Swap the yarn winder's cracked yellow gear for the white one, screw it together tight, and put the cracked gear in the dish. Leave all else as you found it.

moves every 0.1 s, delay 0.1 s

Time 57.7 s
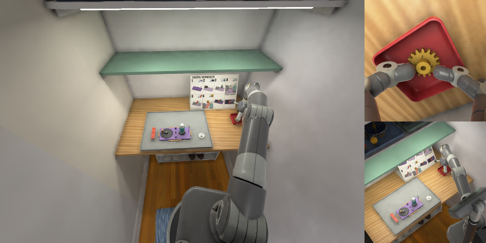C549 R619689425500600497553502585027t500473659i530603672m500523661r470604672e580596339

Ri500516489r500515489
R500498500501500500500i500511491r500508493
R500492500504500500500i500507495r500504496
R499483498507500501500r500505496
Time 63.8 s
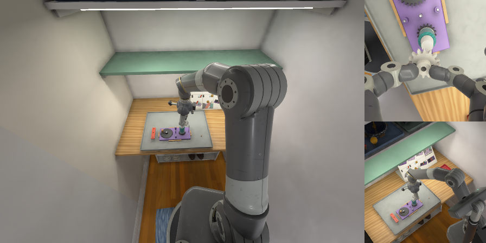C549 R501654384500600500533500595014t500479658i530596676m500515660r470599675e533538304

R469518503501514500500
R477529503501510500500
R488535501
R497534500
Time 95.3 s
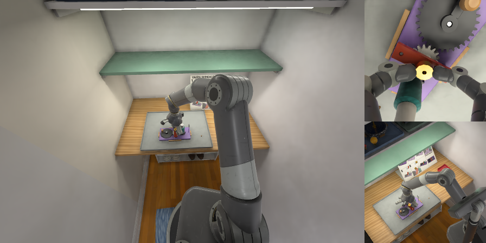C549 R487681386500600500459500591021t500476657i530614666m500520658r470617664e532552321

R499500500500554500500t500506498i500492505m500493498r500494504
R500500500500554500500r500498501
R500500500500554500500i500498501m500494498
R499500501501540500500t500502499i500502499m500497499
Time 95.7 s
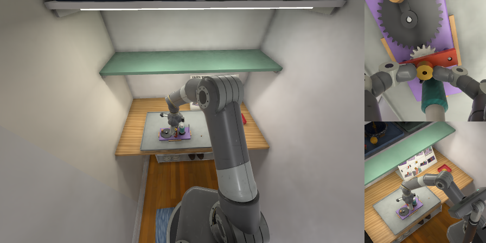C549 R487681386500600500549500587021t500476658i530605671m500520659r470604673e523550317

R499500501501522500500t500499500i500504498m500500499
R500500500500504500500t500498500m500502500
R500500500500491500500t500497500m500503500
R500500500500473500500t500496500m500504500
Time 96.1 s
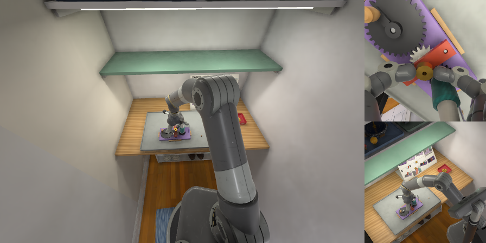C549 R487681386500600500562500579024t500474658i530610669m500522659r470603673e521550316

R500500500500456500500
R500501500500448500500i500503498r500508495e518503509
R501500500500446500500t500504500i500514489m500500501r500518487
R501500500500446500500t500505500i500515488m500497501r500521484
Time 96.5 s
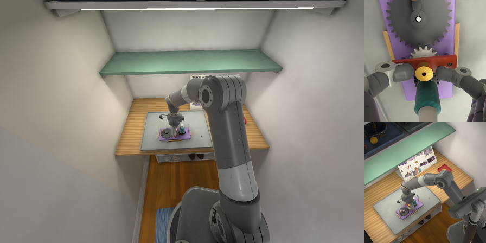C549 R487681386500600500500500600030t500471658i530611668m500525659r470606672e527551319

R501500499500447500500
R500500500500460500500t500501500m500500501r500507494
R500500501500478500500t500501499i500500499m500498499r500500499
R500500500500496500500t500503498i500495504m500495497r500495504
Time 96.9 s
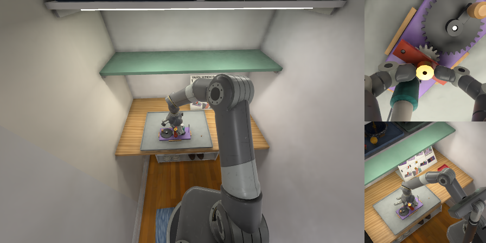C549 R487681386499600500437499578025t500475658i530624658m500523660r470624658e533552321

R500499500500510500500t500505497i500493506m500493496r500493506
R500499500500527500500i500492506r500492506
R500499500499543500500t500506498i500492506m500493497r500492506
R499499500500552500500i500492506m500493498r500492506
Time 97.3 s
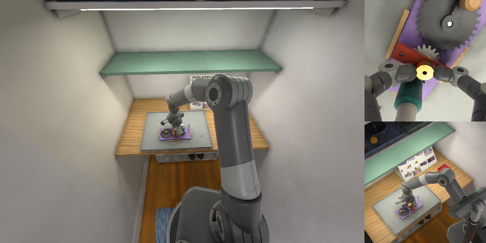C549 R487681386500600500468500595021t500476657i530614665m500521658r470614665e530552320

R499499500500554500500i500492505r500492505
R500499500500554500500t500506498i500492505r500492505
R500499500500554500500t500505498i500493504r500493504
R500499500500541500500t500502499i500501500m500497499r500501500
